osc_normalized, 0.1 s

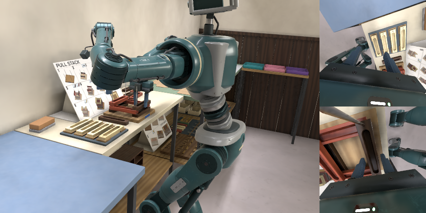R 352 -14 71, 1 0 -100, -99 -14 0, 45. L 290 330 225, 0 0 -100, 93 -37 0, 66. Base. Camera -401 1114 493, 47 -83 -30, -86 -51 6

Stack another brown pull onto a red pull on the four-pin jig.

[-0.003, -0.001, 0.028, 0.000, 0.000, 0.000, 0.19, 0.000, 0.000, 0.000, 0.000, 0.000, 0.000, -0.20, 0.000, 0.000, 0.000]
